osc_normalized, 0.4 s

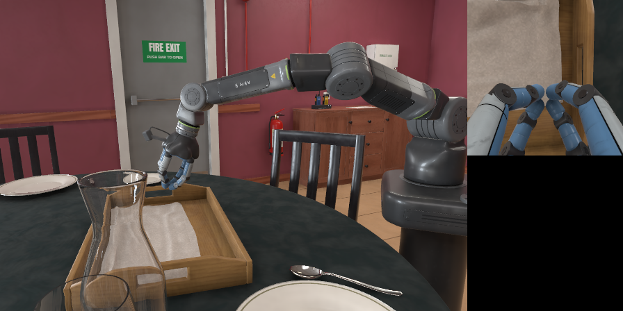R 689 294 89, 36 10 -93, -11 -98 -15, 9, tips 0 -13 147, 13 0 146, 0 12 146, -12 0 147. Camera 172 1019 347, 39 -90 -21, -92 -40 -2

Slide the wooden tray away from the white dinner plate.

[0.001, -0.002, 0.002, 0.000, 0.000, 0.000, 0.65, 0.000, -0.067, 0.003, 0.064, 0.000, -0.001, -0.001, 0.065, -0.001, -0.073, -0.001, 0.003]
